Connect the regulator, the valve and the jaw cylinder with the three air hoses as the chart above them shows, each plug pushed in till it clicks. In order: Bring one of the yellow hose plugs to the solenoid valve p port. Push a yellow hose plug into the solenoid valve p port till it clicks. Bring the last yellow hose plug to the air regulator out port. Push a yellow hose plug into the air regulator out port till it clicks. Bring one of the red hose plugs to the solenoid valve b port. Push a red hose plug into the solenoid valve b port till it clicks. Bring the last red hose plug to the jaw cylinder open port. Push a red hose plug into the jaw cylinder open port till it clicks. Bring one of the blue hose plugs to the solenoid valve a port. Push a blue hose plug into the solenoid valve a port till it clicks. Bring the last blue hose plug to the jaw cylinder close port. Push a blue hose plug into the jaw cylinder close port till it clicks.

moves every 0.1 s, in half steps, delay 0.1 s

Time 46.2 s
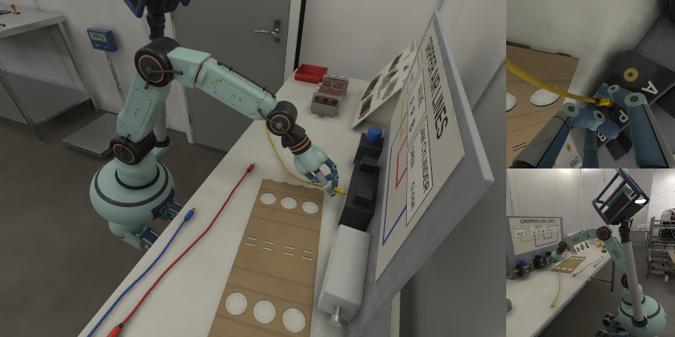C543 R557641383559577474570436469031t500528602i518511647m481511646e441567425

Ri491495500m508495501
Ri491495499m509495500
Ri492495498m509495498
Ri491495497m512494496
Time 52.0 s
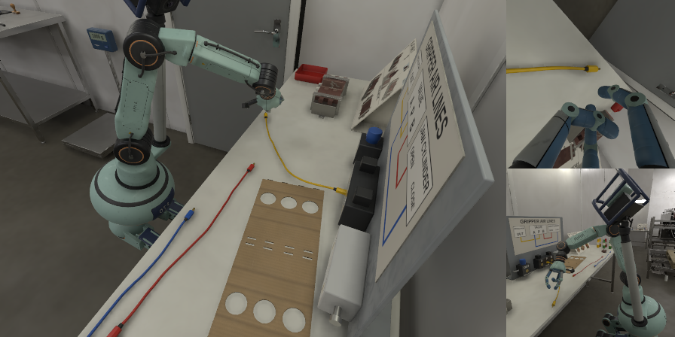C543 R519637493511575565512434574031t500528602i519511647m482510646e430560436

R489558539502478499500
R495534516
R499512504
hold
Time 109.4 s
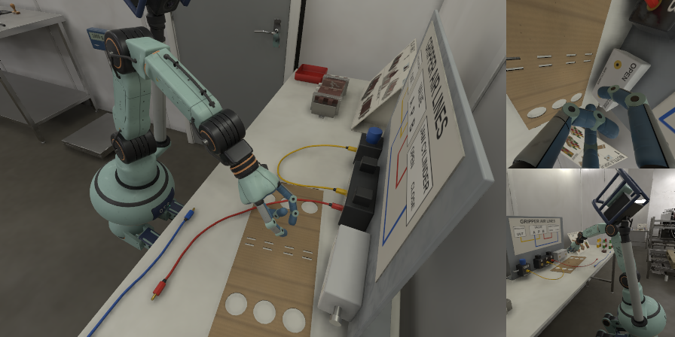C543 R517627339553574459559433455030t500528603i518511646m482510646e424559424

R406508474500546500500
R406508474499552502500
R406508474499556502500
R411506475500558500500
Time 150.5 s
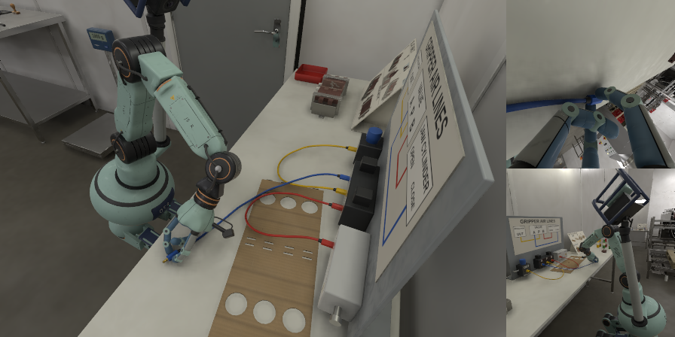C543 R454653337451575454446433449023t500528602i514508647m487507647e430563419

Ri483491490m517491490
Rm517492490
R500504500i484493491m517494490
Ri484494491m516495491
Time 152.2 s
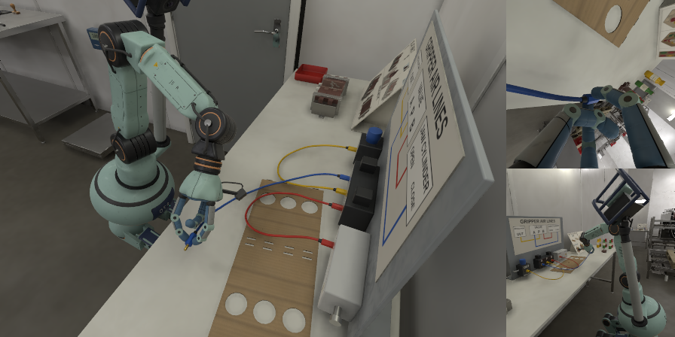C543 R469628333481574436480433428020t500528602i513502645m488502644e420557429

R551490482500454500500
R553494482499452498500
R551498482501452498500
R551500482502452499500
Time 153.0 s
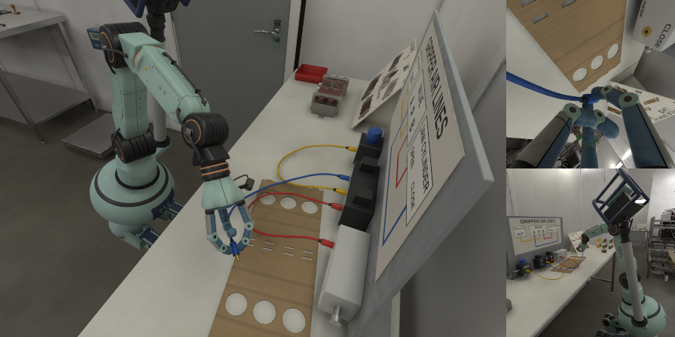C543 R493626325526575439530434432020t500528602i513502645m488502644e420558427

R556502479500452500500
R558502478501452498500
R560502477501452498500
R561502475499452498500
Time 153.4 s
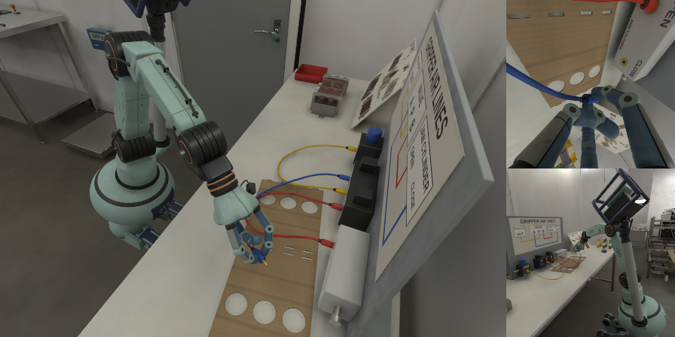C543 R505626321546575452552434446020t500528602i513502645m488502644e425561420

R565504474499452498500
R565506474501456498500
R557508476502466499500
R547508481502480499500
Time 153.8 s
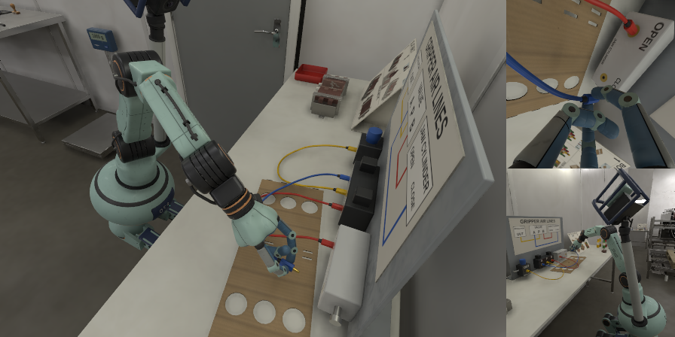C543 R519627316559575469566433466020t500528602i513502645m488501644e432568408

R527504492499490498500
R510502497499496498500
hold
hold
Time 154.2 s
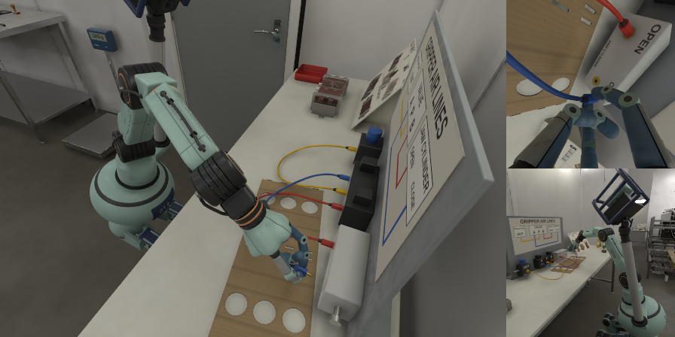C543 R524628314561574473568433471020t500528602i513502645m488501644e436573402

hold
hold
hold
R504512501500498500500
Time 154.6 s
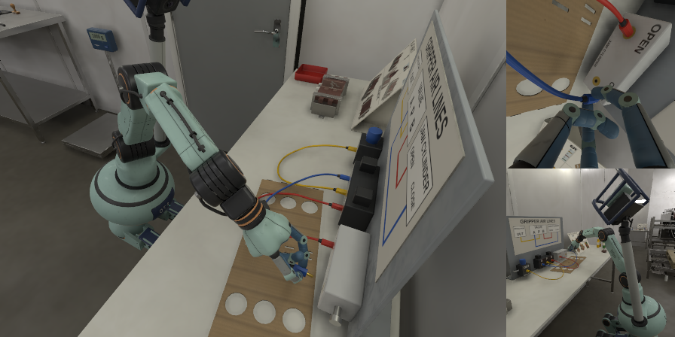C543 R524628314561574473568433470020t500528602i513502645m488501644e436573401

R508526500499496498500
R510536499499494498500
R511538501499494496500
R511534501499494496500
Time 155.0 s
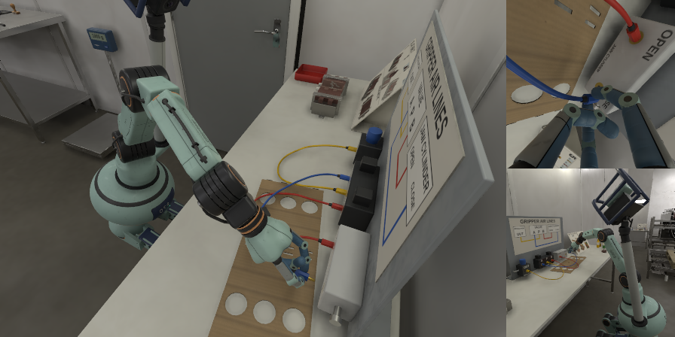C543 R526634314563573475568432473020t500528602i513502645m488501644e437574400

R510528499499494498500
R511518496
R513508494
hold
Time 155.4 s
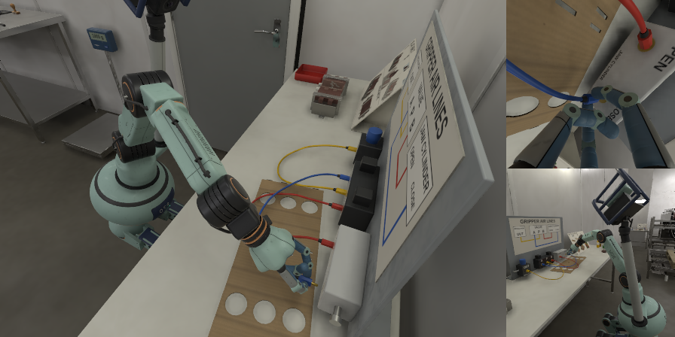C543 R528639314565573476568431475020t500528602i513502645m488501644e438576398

R502498499
hold
hold
hold
hold
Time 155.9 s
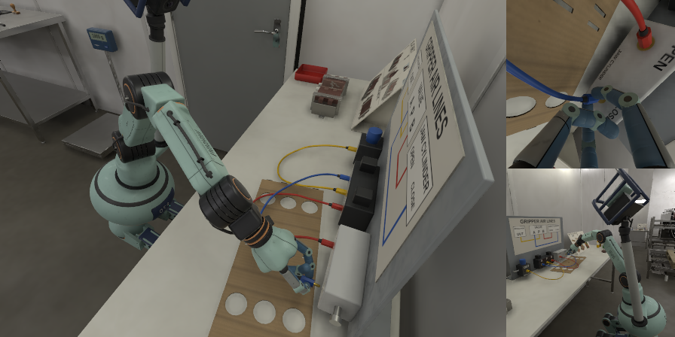C543 R529639313565573476568431475020t500528602i513502645m488501644e439577398

hold
R504500499
R507500496
R509500495
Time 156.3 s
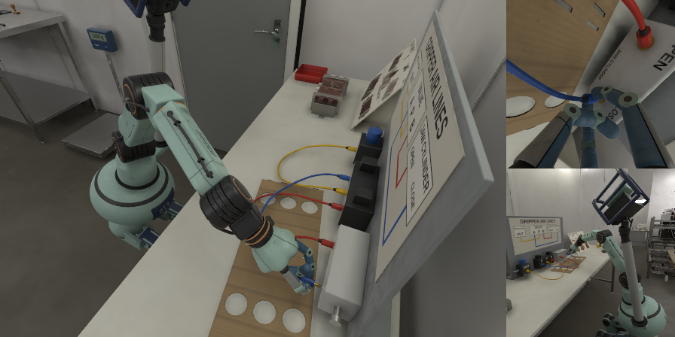C543 R530639313565573476568431475020t500528602i513502645m488501644e439577397

R511500495
R511500495
R513500494
R515500493
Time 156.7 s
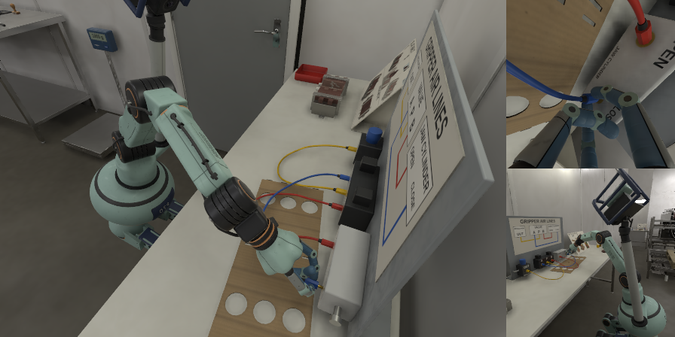C543 R532639312565573476568431475020t500528602i513501645m488500644e440579396

R517500493
R513500496
R508502498
R502502499
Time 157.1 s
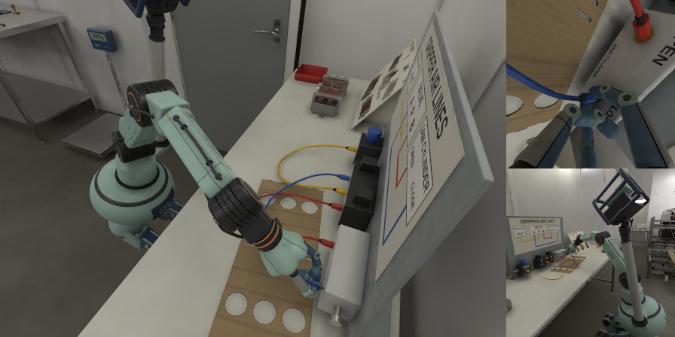C543 R533638311565573476568431475020t500528602i514498644m489497642e441581395

R497502503
hold
hold
R500502500
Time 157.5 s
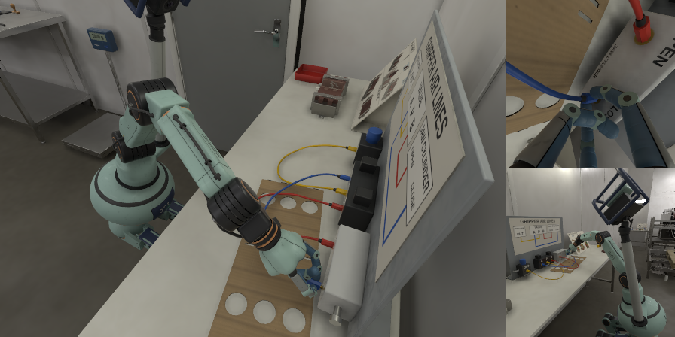C543 R533638312565573476568431475020t500528602i513500644m488498643e441580395

hold
hold
hold
hold
hold
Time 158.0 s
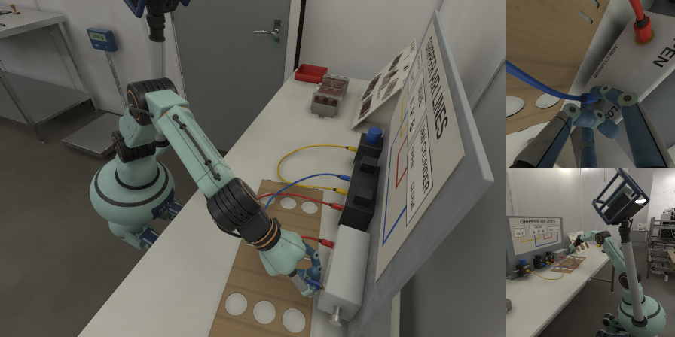C543 R533638312565572476568431475019t500528602i513500644m488499643e441580395

hold
Rt500500498i508505499m492505499
hold
Rt500500499m492505499
Rt500500501i509506500m491506500
Ri502505502m496506503
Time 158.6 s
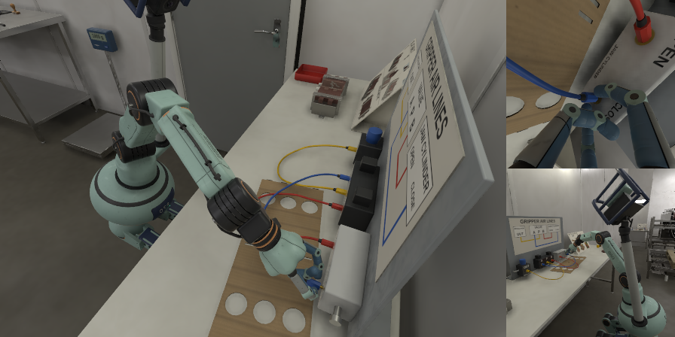C543 R533639312565573476568431475028t500528600i520504643m482503642e441580395

Rt500500502i498504503m500505504
Rt500500501m503503504
Ri496501502m504502502
hold
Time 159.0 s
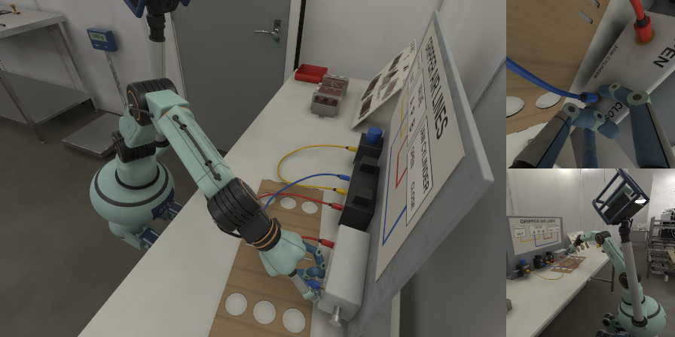C543 R533639312565573476568431475033t500528602i521509646m479509646e441580395

Ri498501500
hold
hold
R489504505501502502500
R477508513502506506500
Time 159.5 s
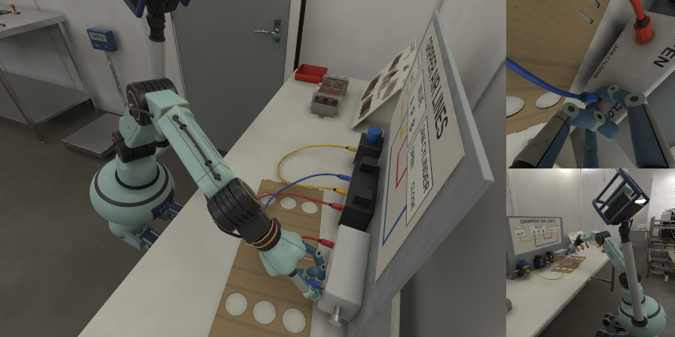C543 R533639312565573476568431475031t500528602i518510647m482510646e441580395

R471506515502508508500
R475506514502508508500
R486506509504506505500
hold
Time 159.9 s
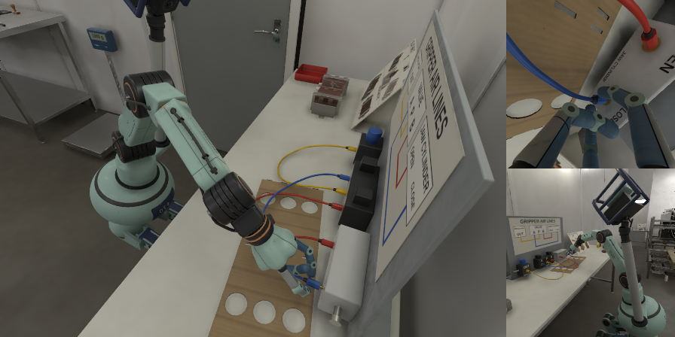C543 R528640314560576474570435471031t500528602i518510646m482510646e439576399

hold
R500500500i492495501m508496501
hold
Ri491495500m509495500
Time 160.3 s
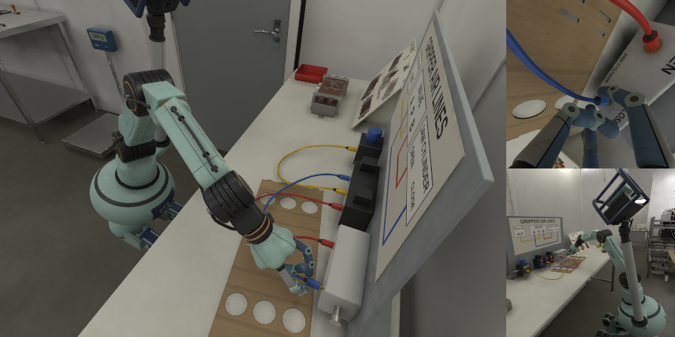C543 R527641315559576474570436469029t500528602i517510647m483510647e439576399

Ri490494497m510495498
Ri486493494m513493495
Rm513494495
Ri489496495m510498496
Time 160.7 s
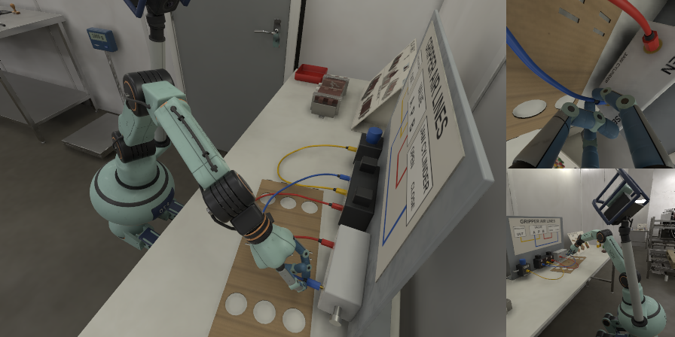C543 R527640315559576474570436469018t500528602i510504648m490504647e439576399

Rm509500497
Ri489498495
Rm509501497
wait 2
R503498497
R508494493
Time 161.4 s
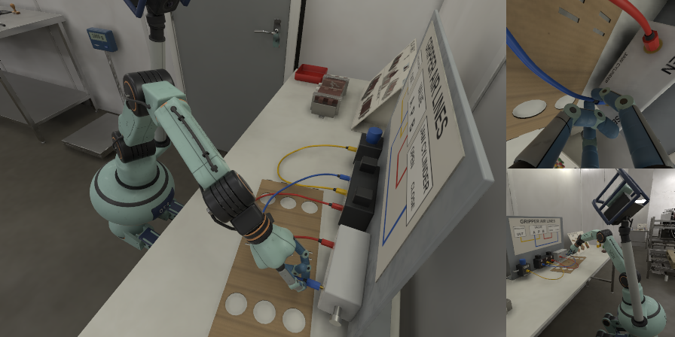C543 R527640315559576474570436469017t500528602i510504648m490503648e439576399

R514494491
R520496490
R522498489i489502496m508505498
R522500489i490505498m507508500
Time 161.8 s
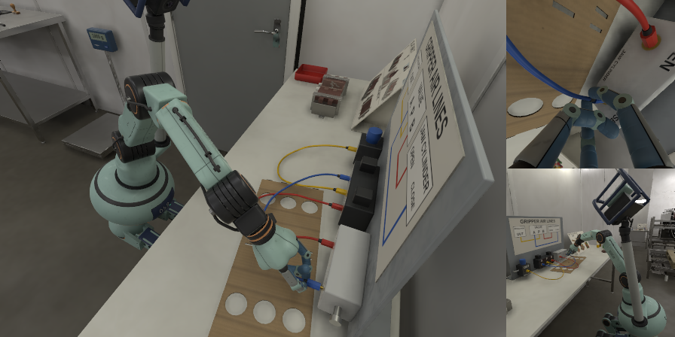C543 R528640314559577475570436469017t500528602i510497646m491497646e440578398

R520498490i491509499m505511501
Ri489507498m509510500
hold
R513504496t500500498
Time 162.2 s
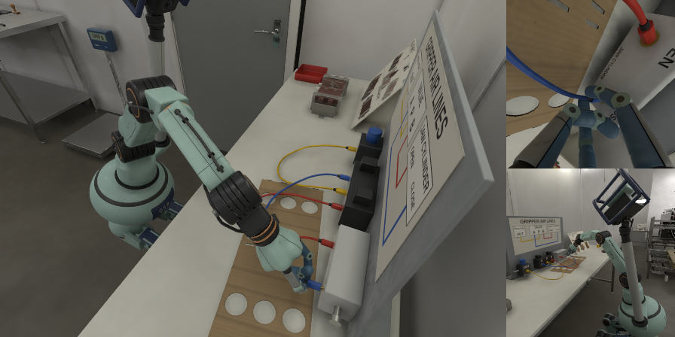C543 R530639313559577475571436469019t500528603i510493645m491493644e441579396

R502506499
R491504505
R493504504
hold
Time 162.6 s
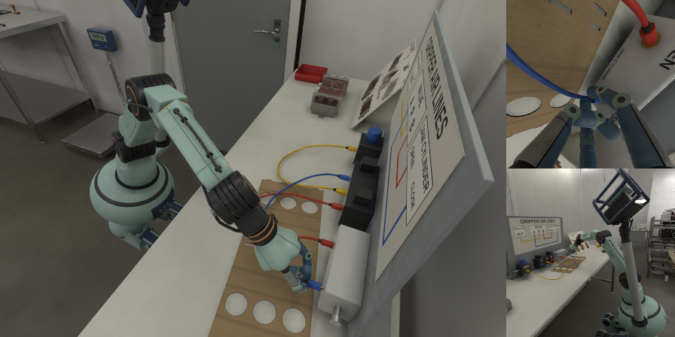C543 R529639313559577475570436469016t500528601i510497646m491497646e440577398

Rt500500501i488500495m510503497
hold
Rt500500502i507504500m492505500
Ri508505500
Ri508505500m492505500
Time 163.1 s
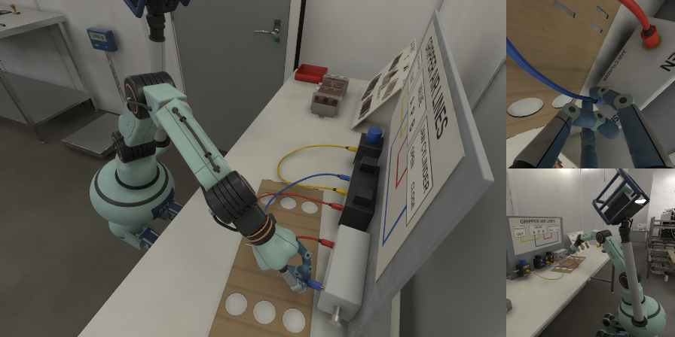C543 R528640314559577475570436469018t500528602i512500646m489500646e440577398

Rt500500498i508505499m491505499
Ri507506500m495504500
Ri502505500m498504500
Ri499504501m501504501
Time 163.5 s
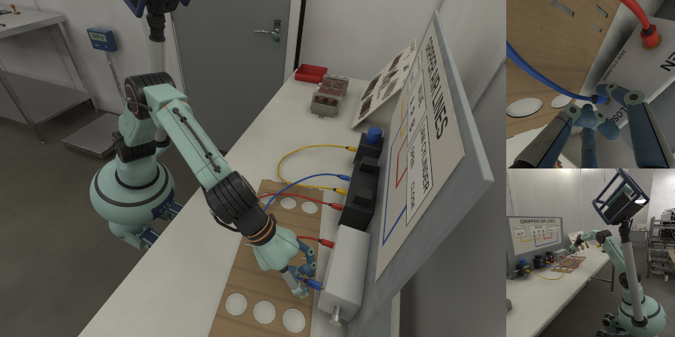C543 R528640313559577474570436469032t500528601i521507646m480506646e440577398

hold
Rt500500501i498501500m501502500
Rt500500502
Ri499501500
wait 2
R496502501
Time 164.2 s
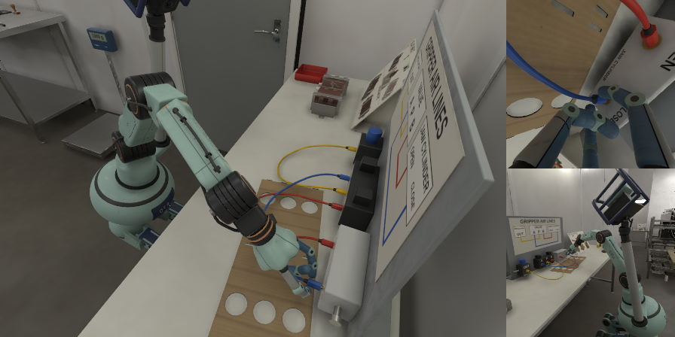C543 R528640313559576474570436469031t500529602i519511647m482510647e440577398

R492504502
R492502502
hold
hold
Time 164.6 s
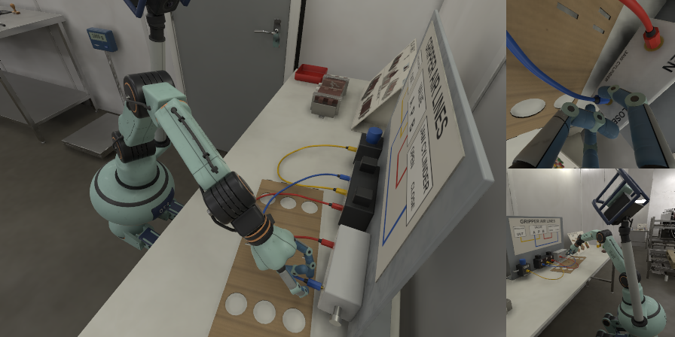C543 R527640314559576474570436469031t500528602i519511647m482510647e439577398

hold
Ri492495500m509496501
Ri491495500m509496500
Ri491495499m510495499
Ri490494498m509495497
